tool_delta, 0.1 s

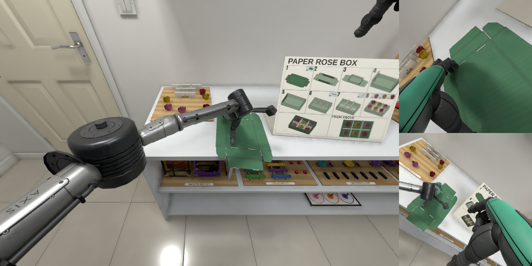R 242 27 202, 0 100 0, 0 0 100, 72, tips 15 -12 123, 15 106 124, 6 43 74, -10 40 67, -21 39 60. L 132 405 462, -4 100 1, -9 1 -100, 96, tips 15 37 107, 21 -130 107, 4 -130 108, -13 -131 104, -31 -125 83. Base. Head 0 27. Camera 1192, 0 67 74, 100 0 0

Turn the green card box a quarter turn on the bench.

R503515520502500498491t500507502i500493502m500500499r500500498l500500499 L500499510500500502499t500500500i500500500m500501500r500500500l500500500 B500500500 E500499
